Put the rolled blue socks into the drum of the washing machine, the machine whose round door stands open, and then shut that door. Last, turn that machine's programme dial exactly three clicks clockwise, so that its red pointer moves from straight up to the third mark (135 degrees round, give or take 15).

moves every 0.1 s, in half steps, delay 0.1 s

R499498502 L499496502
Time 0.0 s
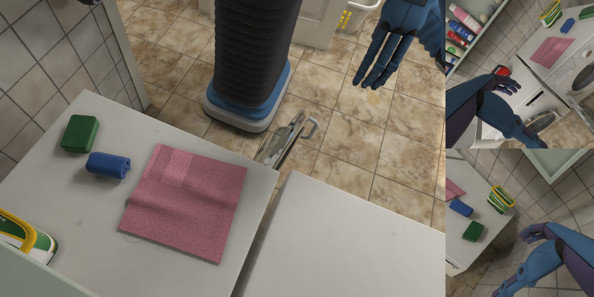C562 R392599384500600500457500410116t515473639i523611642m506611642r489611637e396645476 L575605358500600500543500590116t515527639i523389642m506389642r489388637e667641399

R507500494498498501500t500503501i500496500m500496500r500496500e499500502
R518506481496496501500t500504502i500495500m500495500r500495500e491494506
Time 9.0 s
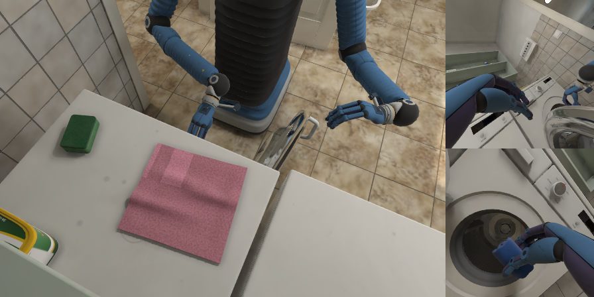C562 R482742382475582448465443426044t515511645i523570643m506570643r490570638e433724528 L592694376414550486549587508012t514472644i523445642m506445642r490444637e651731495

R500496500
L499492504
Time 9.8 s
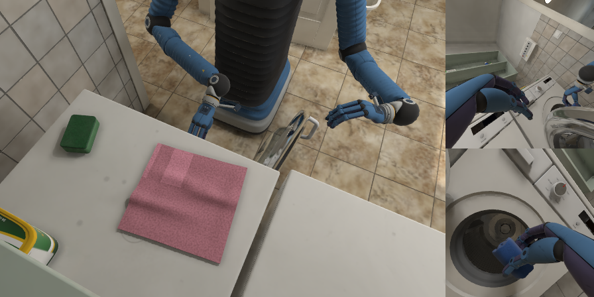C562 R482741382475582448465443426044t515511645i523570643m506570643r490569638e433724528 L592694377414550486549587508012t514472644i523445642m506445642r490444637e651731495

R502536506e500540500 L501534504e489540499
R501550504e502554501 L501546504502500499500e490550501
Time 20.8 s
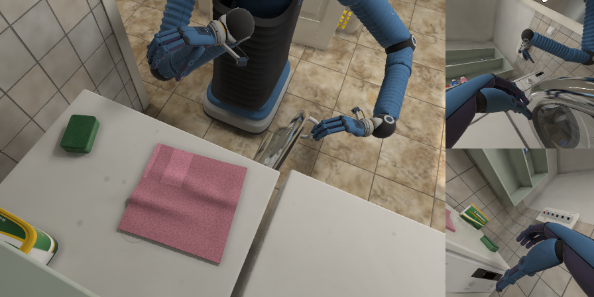C562 R466647387429557460450418472090t515489643i523594642m506594642r490594638e445724464 L586719380415550486549587508012t514472644i523445642m506445642r490444637e699721493

L438494547500494500500e488516524
L441496551500492500500e493510527
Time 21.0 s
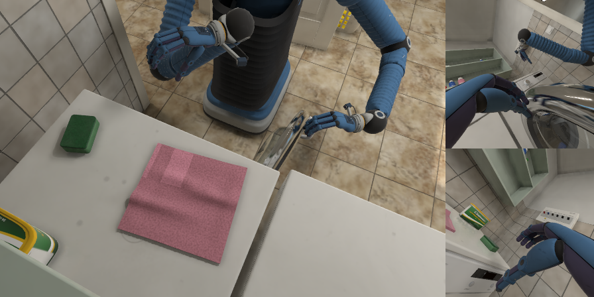C562 R466647387429557460450418472090t515489643i523594642m506594642r490594638e445724463 L580719384415550485549587509011t514472644i522447641m506445642r490444637e696724495

L433496553498492501500e492510525
L425494553498490501500e491508519
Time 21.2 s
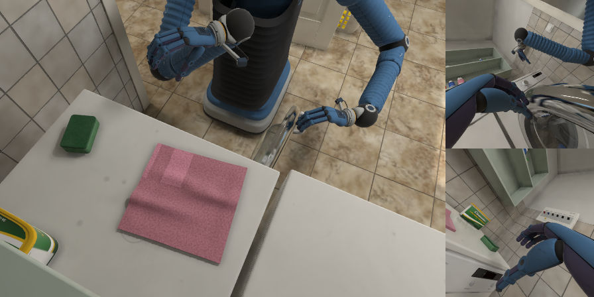C562 R466647387429557460450418472090t515489643i523594642m506594642r490594638e445724463 L573719389415550482549587510011t514472644i523446642m506445642r490444637e696725498

L415494555500488500500e491508513
L407494556500486500500i500498501e494508500
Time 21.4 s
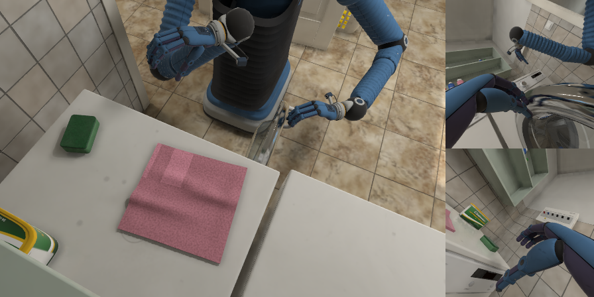C562 R466647387429557460450418472090t515489643i523594642m506594642r490594638e445723464 L565719395416550479548587512011t514472644i523446642m506445642r490444637e695726500

L403496548500486500500e497506480
L401498541500486500500e500500452
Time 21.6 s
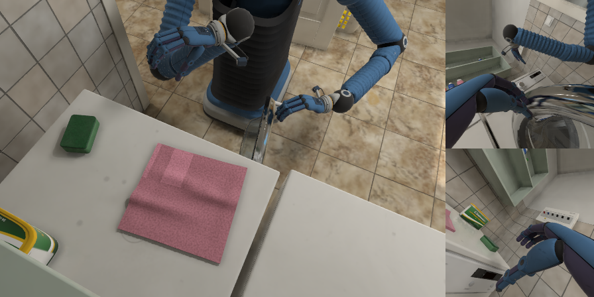C562 R466647387429557460450418472090t515489643i523594642m506594642r490594638e445723464 L555719400417550475548587515012t514472644i523445642m506445642r490444637e695726501

L399496531500486500500e504488414
L399496525498486501500e509472376
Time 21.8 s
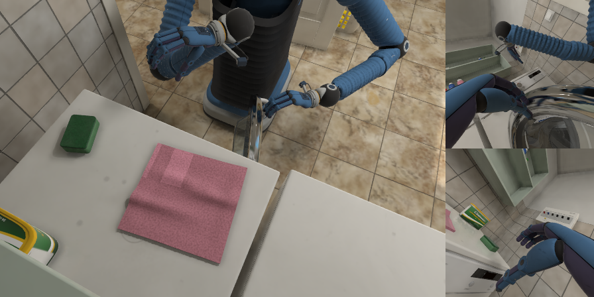C562 R466647387428557460450418472090t515489643i523594642m506594642r490594638e445723464 L545719403419550470547587518012t514472644i523444642m506445642r490444637e695726496

L409494516498488501500i501500500e502466359
L420496509500490500500i500501500e487474365
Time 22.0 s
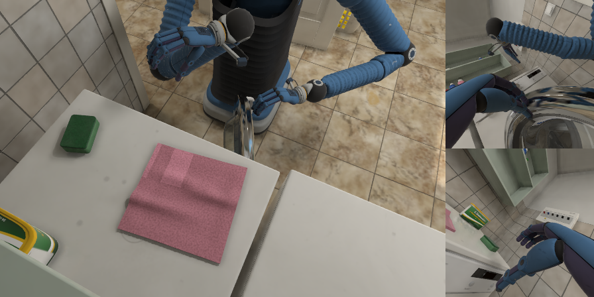C562 R466647387428557460450418472090t515489643i523594642m506594642r490594638e445724464 L534719405420550466546587520012t514472644i523444643m506445642r490444638e696722483

L424496503500490500500e470488378
L425496499499490498500e453504394
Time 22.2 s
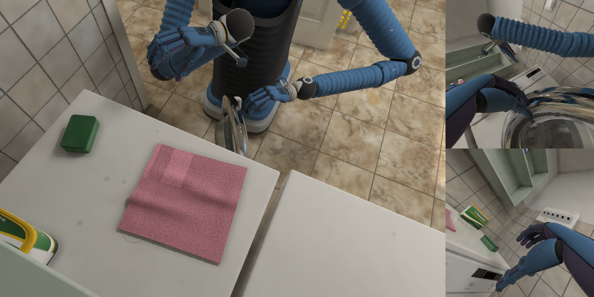C562 R466647387428557460450418472090t515489643i523594642m506594642r490594638e445724463 L526719406421549463545587522012t514472644i523445643m506445642r490444638e696719468

L427494497499492498500e442518412
L420494494500492500500
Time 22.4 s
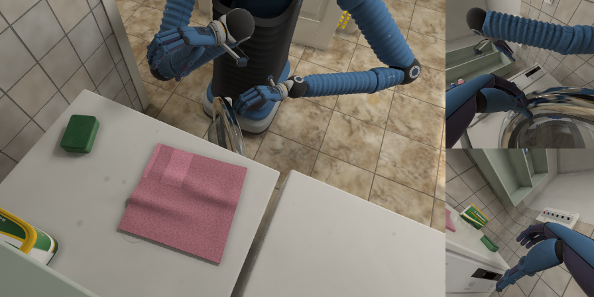C562 R466647387428557460450418472090t515489643i523594642m506594642r490594638e445723463 L518718405423550460544587523012t514472644i523445642m506445642r490444638e691719456

L409496485500488500500
L398496473500486500500i501498500
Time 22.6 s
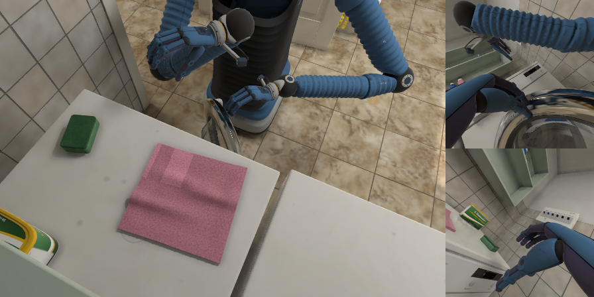C562 R466647387428557460450418472090t515489643i523594642m506594642r490594638e445724463 L510718404424550457543587525011t514472644i523447642m506445642r490444638e684723448

L396496466499486498500i501498500e380560447
L401496462499488498500i500499500e383556458
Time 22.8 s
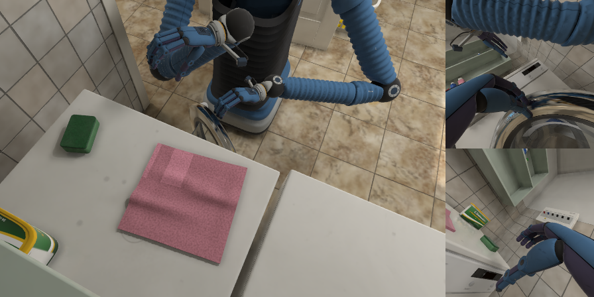C562 R466647387428557460450418472090t515489643i523594642m506594642r490594638e445724463 L499718400427550453542587527011t514472644i523445642m506445642r490444638e672729441

L413494461500488500500e394546466
L425496458500488500500e406536471
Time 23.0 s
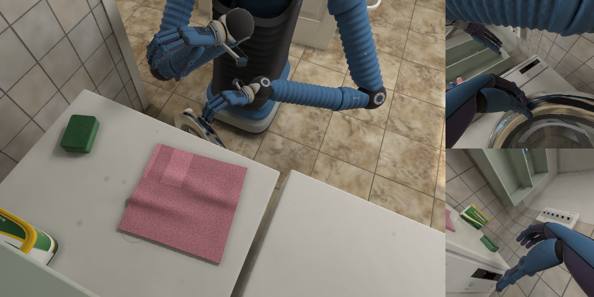C562 R466647387429557460450418472090t515489643i523594642m506594642r490594638e445723463 L489718396429550450541587529012t514472644i523445642m506445642r490444638e659735437

R501496502 L433498458500488500500
L442498460500490500500
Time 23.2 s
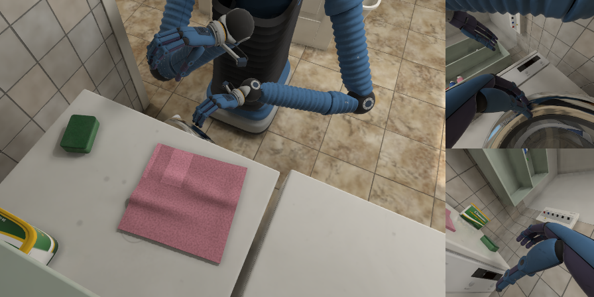C562 R466647387428557460450418472090t515489643i523594642m506594642r490594638e445724463 L481718391432550447540587531012t514472644i523445642m506445642r490444638e649739433

L453498465500492500500
L463496468498492501500
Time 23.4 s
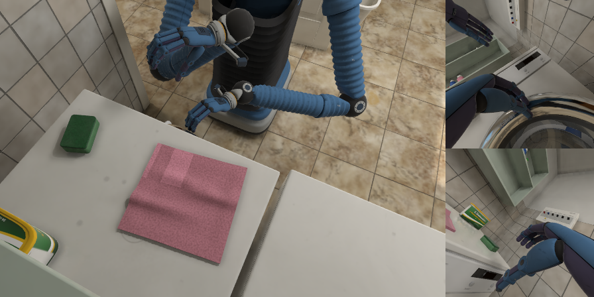C562 R466647387429557460450418472090t515489643i523594642m506594642r490594638e445724463 L475719386433550445538586532012t514472644i523445642m506445642r490444638e641741431

L468496471498492501500
L472498472500494500500
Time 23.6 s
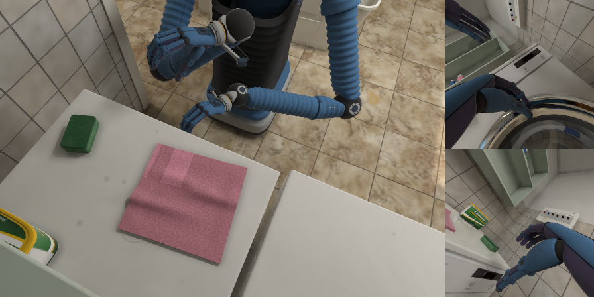C562 R466647387429557460450418472090t515489643i523594642m506594642r490594638e445723463 L472719383435550443537587533012t514472644i523445642m506445642r490444638e635742430

L477496477500496500500e468506496
L480496480500496500500e473506499
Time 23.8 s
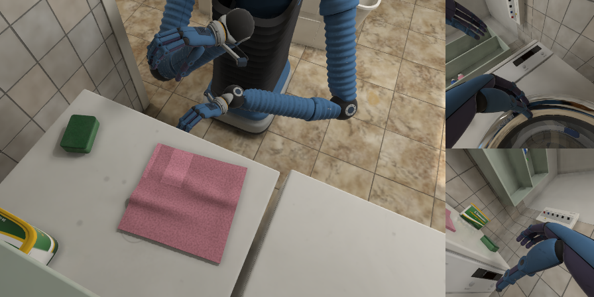C562 R466647387429557460450418472090t515489643i523594642m506594642r490594638e445724463 L469719380436550442537587534012t514472644i523445642m506445642r490444637e631743428

L481496482500496500500e474506496
L483498484e478504495
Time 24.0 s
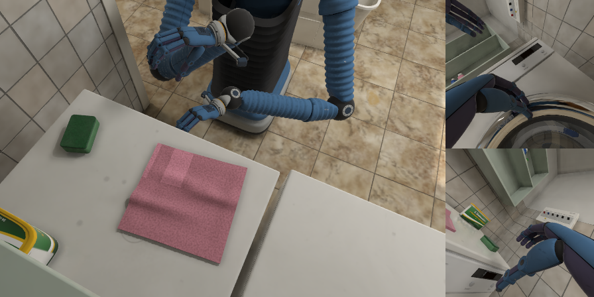C562 R466647387429557460450418472090t515489643i523594642m506594642r490594638e445723463 L467719377437550441536587534012t514472644i523445642m506445642r490444637e629744428

L489498489499498498500
L495494495
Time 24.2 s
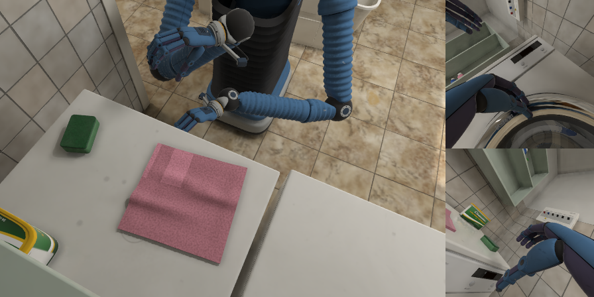C562 R466647387429557460450418472090t515489643i523594642m506594642r490594638e445724463 L465719376437550440536587535012t514472644i523445642m506445642r490444637e626744428

L498496499
hold
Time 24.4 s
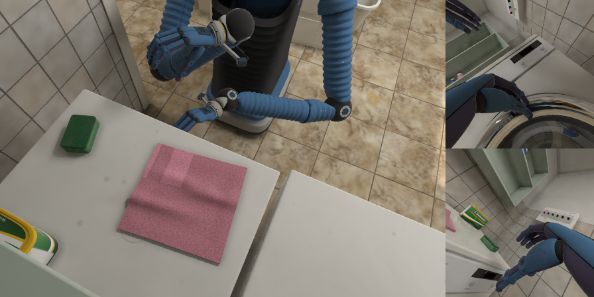C562 R466647387429557460450418472090t515489643i523594642m506594642r490594638e445723463 L465719375438550440536586535012t514472644i523445642m506445642r490446636e625744427

Lr500497501
hold
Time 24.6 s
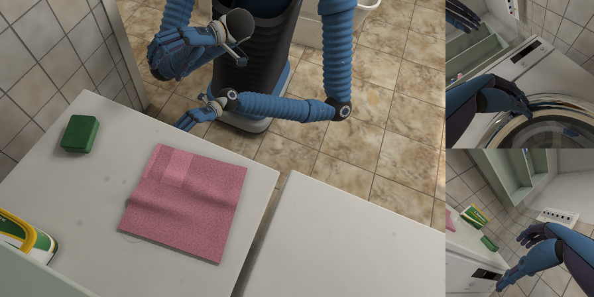C562 R466647387429557460450418472090t515489643i523594642m506594642r490594638e445723463 L465719375438550440536587535012t514472644i523445642m506445642r490446636e625744427

L501494502501498504500t500504500i500497500m500496500r499492502
L506486509501494510500t500508500i500493500m500491500r499491501
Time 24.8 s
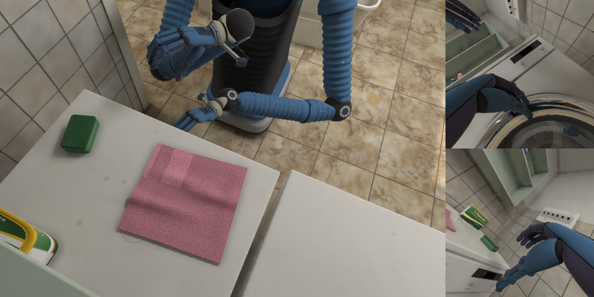C562 R466647387429557460450418472090t515489643i523594642m506594642r490594638e445723463 L465719375438550440536587535012t514472644i523445642m506445642r490446636e625744427

L517478516503490518500t500511500i500490500m500488500r500490501
L526470522505486526500t500511500i500489500m500490500r500484500
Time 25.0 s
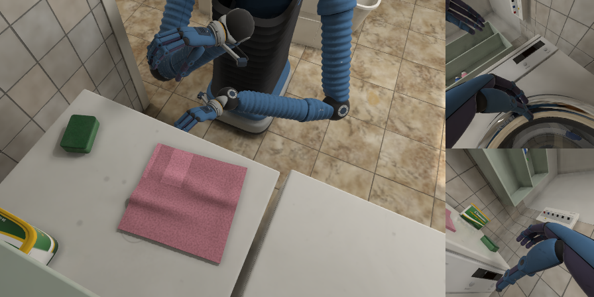C562 R466647387429557460450418472090t515489643i523594642m506594642r490594638e445723463 L466717376437547438531588536023t514477644i523440642m506438642r489439637e625746430

L529464523504484530500t500511499i500489500m500491500
L526460520504482532500t500511499i500489500m500491500r500489500
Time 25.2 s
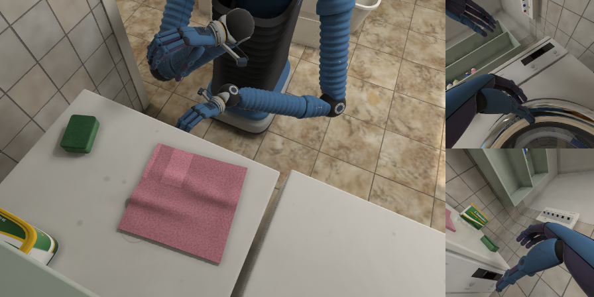C562 R466647387429557460450418472090t515489643i523594642m506594642r490594638e445723463 L469714378436542436520590540037t514484644i523432642m506432642r489430637e624750437

L521460511505482534500t501511499i500490500m500490500r500492500e457548588
L516462500505482534500t500512498i500490500m500490500r500491500
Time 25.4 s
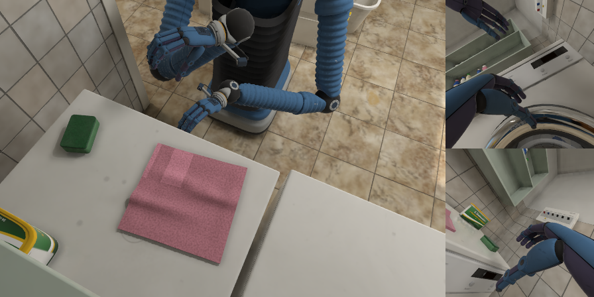C562 R466647387429557460450418472090t515489643i523594642m506594642r490594638e445723463 L472709380435536433507590542050t514491644i523425642m506426642r489424637e622755445

L513462493502480532500t500512498i500490500m500489500r500490500
L511460489502480532500t500511498i500490500m500490500r500490500
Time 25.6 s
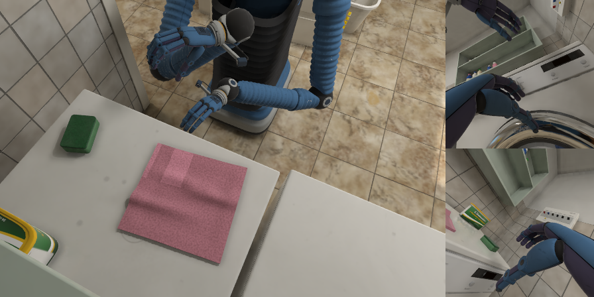C562 R466647387429557460450418472090t515489643i523594642m506594642r490594638e445724463 L474705379436529429493590544063t515497643i523419642m506419642r489418637e617760454

L510462489505482534500i500493500
L511462487505482534500e441514534
